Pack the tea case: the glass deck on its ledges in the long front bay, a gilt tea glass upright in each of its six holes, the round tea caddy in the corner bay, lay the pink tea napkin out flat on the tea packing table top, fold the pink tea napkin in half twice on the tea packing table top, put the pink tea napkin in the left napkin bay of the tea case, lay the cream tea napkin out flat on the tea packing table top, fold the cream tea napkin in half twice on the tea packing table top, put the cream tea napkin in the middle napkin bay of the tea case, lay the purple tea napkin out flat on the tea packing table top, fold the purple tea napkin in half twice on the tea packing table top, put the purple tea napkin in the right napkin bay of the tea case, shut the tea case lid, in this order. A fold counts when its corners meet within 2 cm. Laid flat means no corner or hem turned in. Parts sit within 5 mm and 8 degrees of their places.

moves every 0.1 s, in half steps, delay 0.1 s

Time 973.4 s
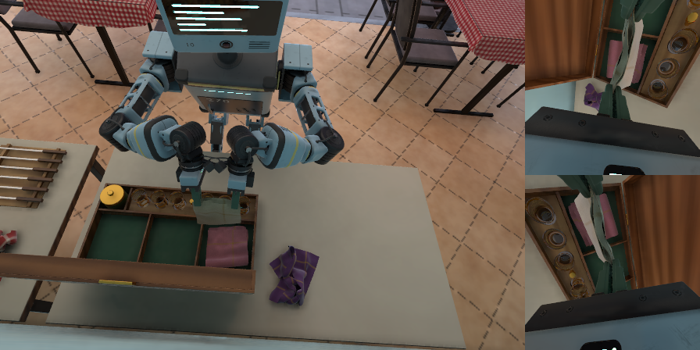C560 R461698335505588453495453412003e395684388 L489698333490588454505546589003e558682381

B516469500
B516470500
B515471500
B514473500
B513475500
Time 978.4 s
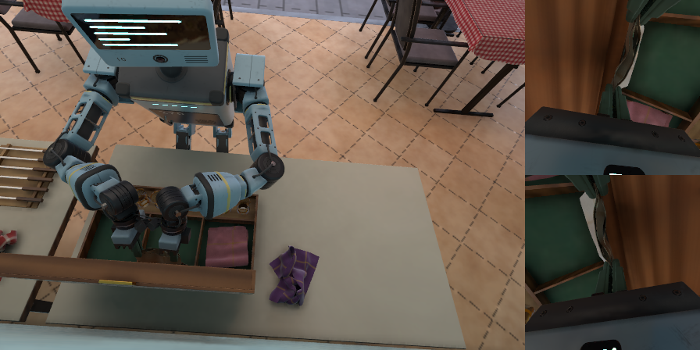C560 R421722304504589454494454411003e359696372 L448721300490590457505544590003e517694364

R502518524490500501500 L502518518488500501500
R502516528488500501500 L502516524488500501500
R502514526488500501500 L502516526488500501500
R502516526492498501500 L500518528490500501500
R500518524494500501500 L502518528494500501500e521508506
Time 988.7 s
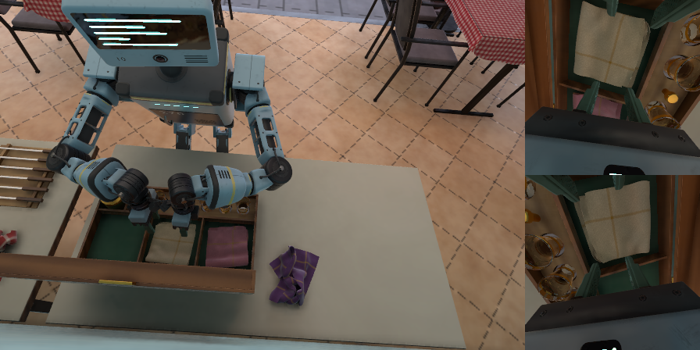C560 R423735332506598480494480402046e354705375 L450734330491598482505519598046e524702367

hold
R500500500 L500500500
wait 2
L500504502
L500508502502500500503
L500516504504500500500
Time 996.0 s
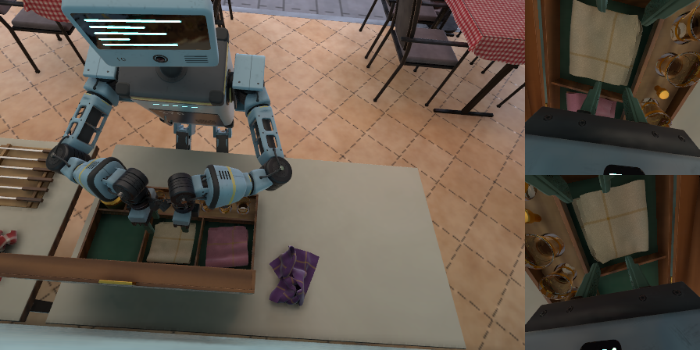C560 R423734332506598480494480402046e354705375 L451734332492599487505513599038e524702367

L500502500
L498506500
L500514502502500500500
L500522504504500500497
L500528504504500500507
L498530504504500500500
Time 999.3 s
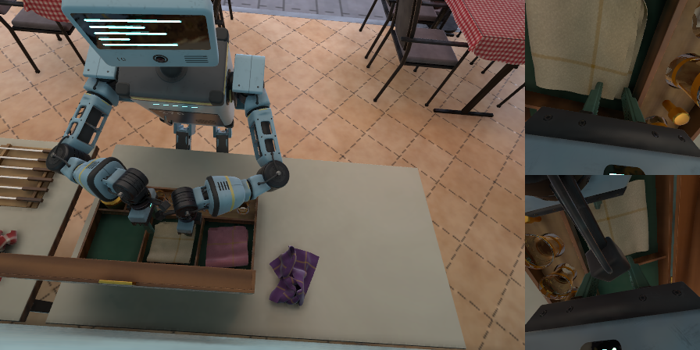C560 R423734332506598480494480402046e354705375 L450753335492600494505506600026e524712370

L500502504500500500497
L500504504
hold
hold
hold
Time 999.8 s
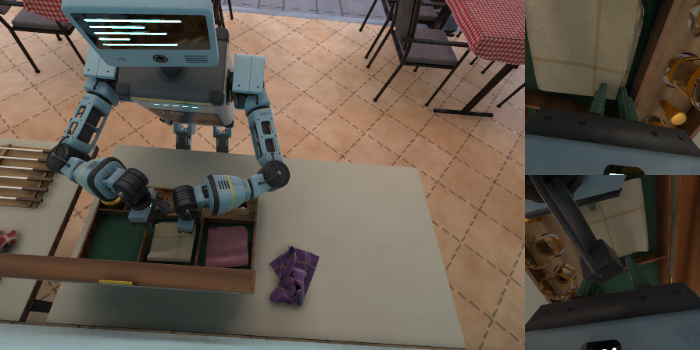C560 R423734332506598479494480402046e354705375 L450753336492600494505507600022e524712370

hold
L502504500500500500504
hold
hold
L500504502500500500496
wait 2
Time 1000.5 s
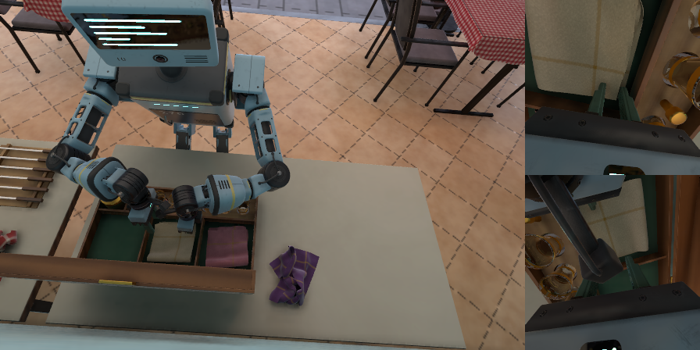C560 R423734332506598480494480402046e354705375 L450753336492599494506507600022e525712370

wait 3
L500498500502500500505
L500492500
L500480498500498500500
L498468498
L498460496498500500500
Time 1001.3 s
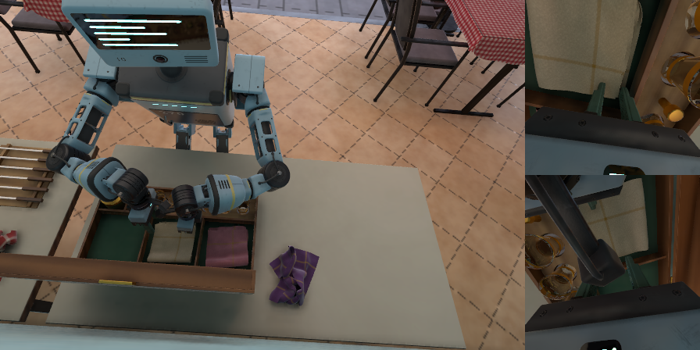C560 R423734332506598480494480402046e354705375 L450750336492600494505506600027e524710369

L499458494496500500505
L501456492494500501500
L501458492494500501505
L501462492494500501500
L499470492494500499500
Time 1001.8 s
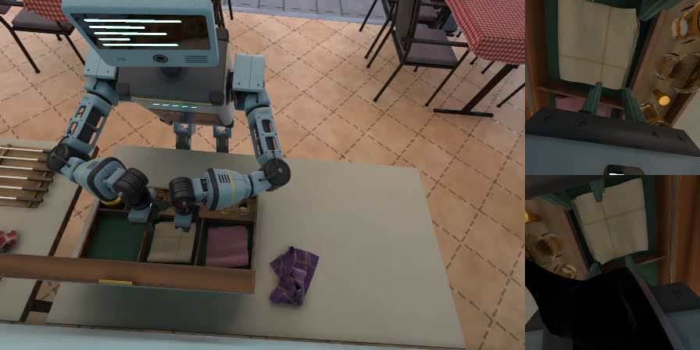C560 R423734332506598480494480402046e354705375 L450738334492599490505511599037e524705367

L501480494e502480496
L502486498498500500500e510478497
hold
L500498500500500500504
hold
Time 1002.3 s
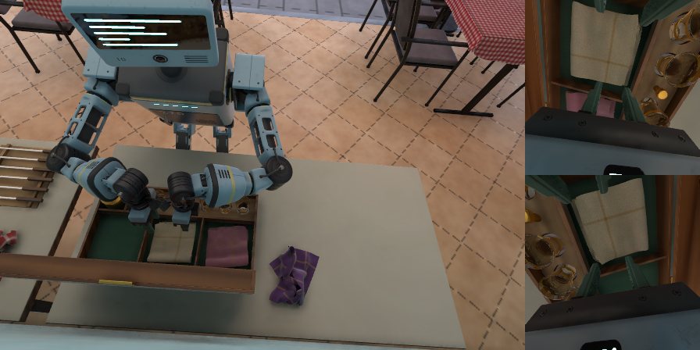C560 R423734332506598480494480402046e354705375 L451734333492599487505513599038e525701367

hold
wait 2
B500501500
L500500500500500500503 B500503500
B500506500
L502500500500500500496 B500509500
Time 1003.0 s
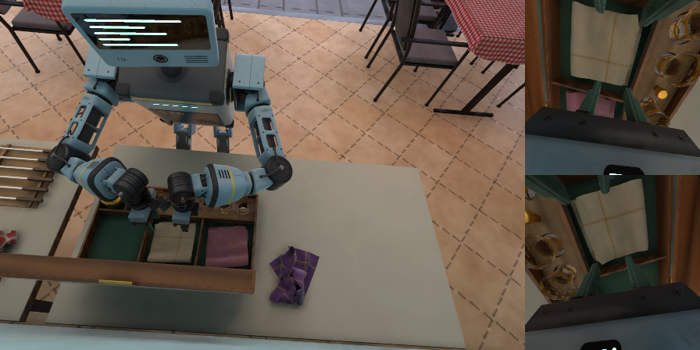C560 R423734332506598480494480402046e355705375 L451734333492599487505513599042e525701367

B500511500
B500514500
B500517500
B500520500
B500522501
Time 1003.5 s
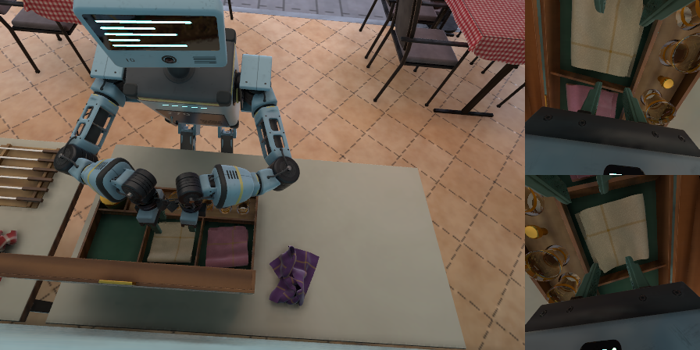C560 R430734332506598480494480402046e362705375 L458734333492599487505513599038e532701366

B500524501
B499527500
B499529500
B500531500
B500532500
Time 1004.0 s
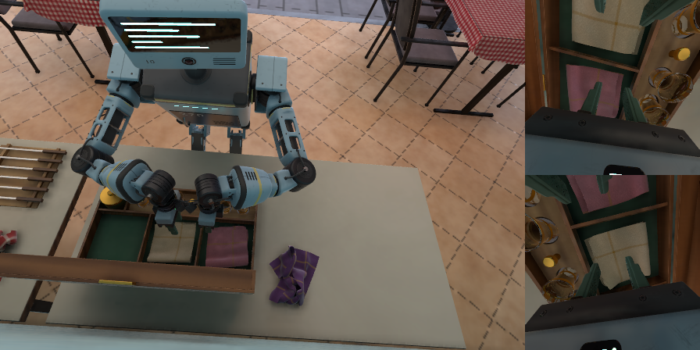C560 R444734331506598480494480402046e376705374 L472734332492599487505513599038e546701366

L500502498 B500533501
B500535501
B500537500
B500538500
B500538501
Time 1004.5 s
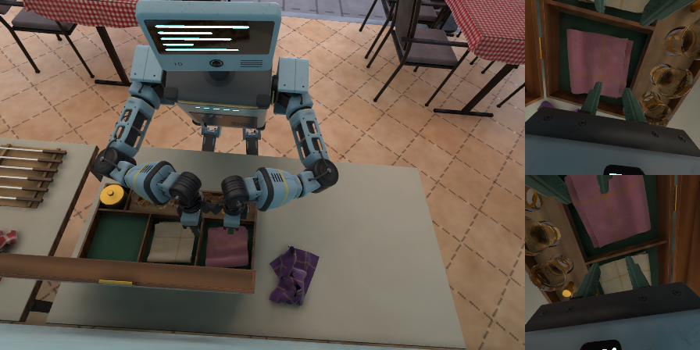C560 R466734330506598480494480402046e399705372 L493734331492599487505513599038e569701365

B500538501
B499539500
B499540500
B500539500
B500538501
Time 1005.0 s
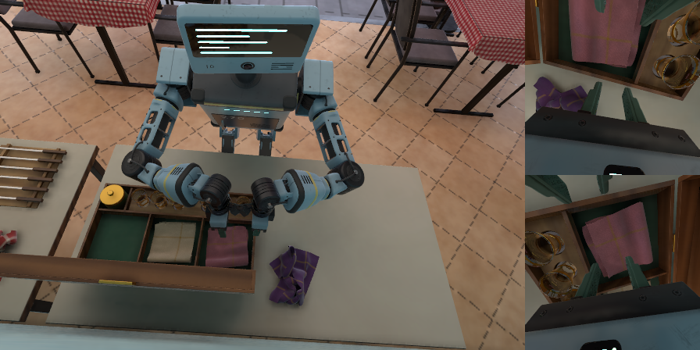C560 R488734329506598480494480402046e421705371 L515734330492599487504513599038e591701364

B500537501
B500537500
B500537500
B500535500
B500533501
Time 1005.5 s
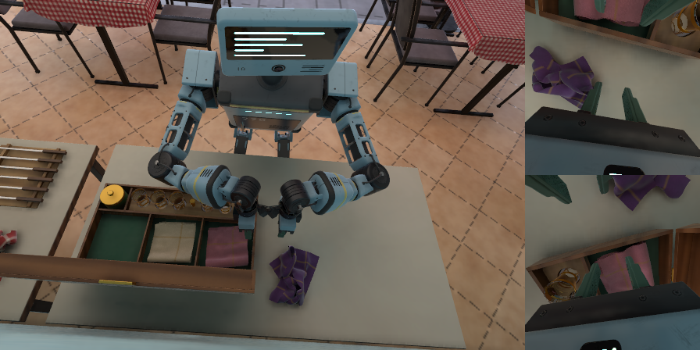C560 R509734328506598480494480402046e441705370 L536734329492599487504513599038e611701363

B500532501
B499530500
B499528500
B500526500
B500524500
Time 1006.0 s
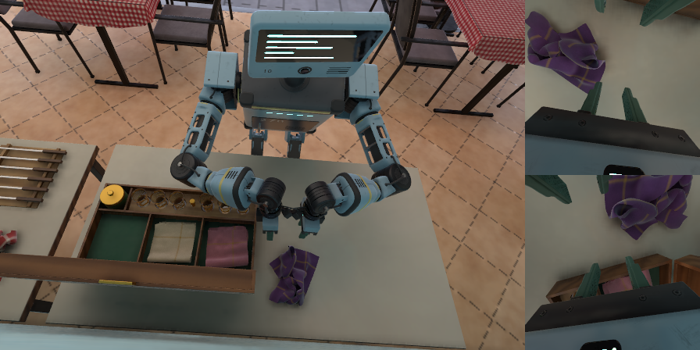C560 R524734328506598480495480402046e455705370 L552734329492599487504513599038e625701363

B500521500
B500519500
B500517500
B500514501
B500510501
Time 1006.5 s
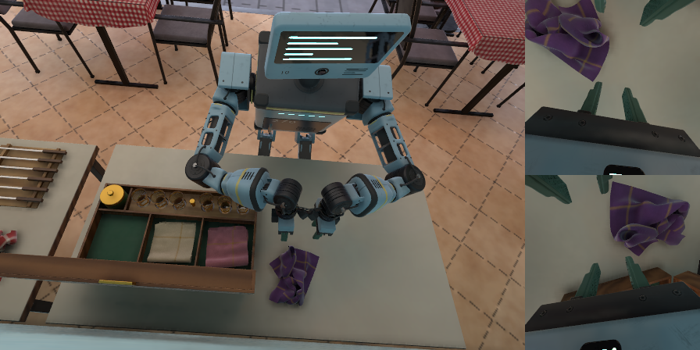C560 R536734327506598480495480402046e468705369 L564734328492599487504513599038e638701362

B500507500
B500505500
hold
hold
hold
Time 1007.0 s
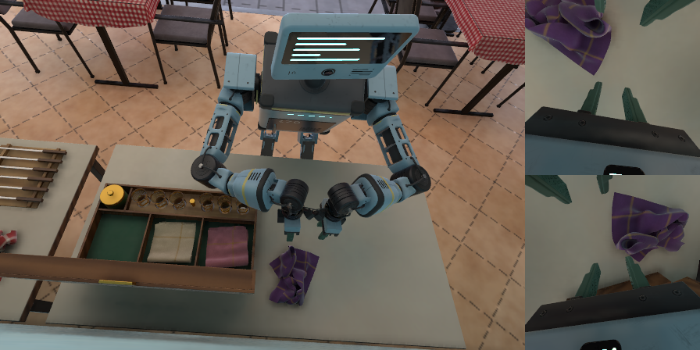C560 R539734327506598480495480402046e470705369 L567734328492599487504513599038e640701362

R496496500500502498500 L498502498500502500500
R492492501498502496503e484488501 L499504494500506500500
R484484503495504492500 L499510488502510498500
R476476504495508490495 L498514482504514496500
R470472505495510486500 L498516478504518496500
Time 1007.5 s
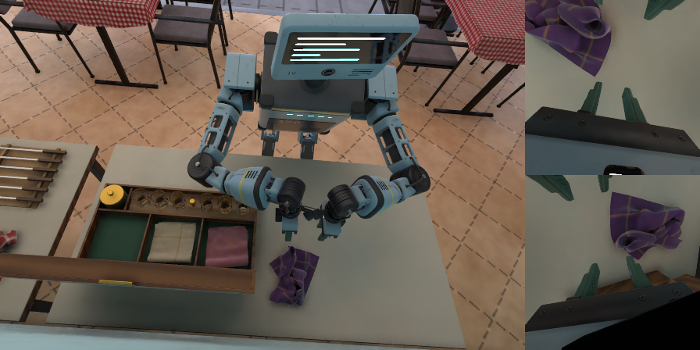C560 R537732327510597477491478403048e465703370 L567736326493599489510512599038e639701362

R466468507493510485500 L498518476502520496500
R464466507491510485500 L498520476502520496500
R466466505491510485497 L500520476504520496500
R466466503493510485507 L500520474504522496500
R464468503493510485500 L498520474502522496500
